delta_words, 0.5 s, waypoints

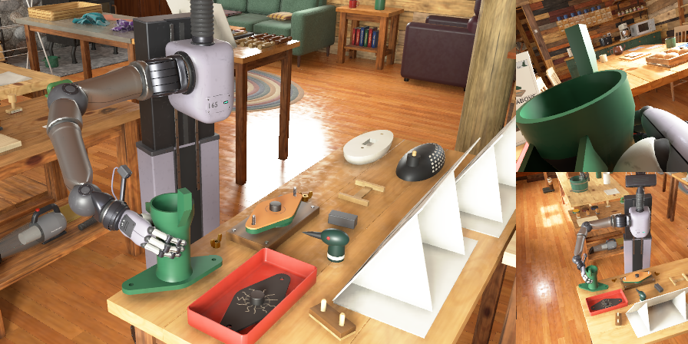R -157 593 994, 86 41 32, 35 0 -94, 60, tips 5 3 104, 16 75 105, 2 77 105, -10 79 102. Base. Camera 712, 1 41 91, 100 -2 0

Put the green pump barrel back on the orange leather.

R right 15 up 18 away 6 tipaway 0 close 14t510540493i501476497m501488498r501493500 B500500500
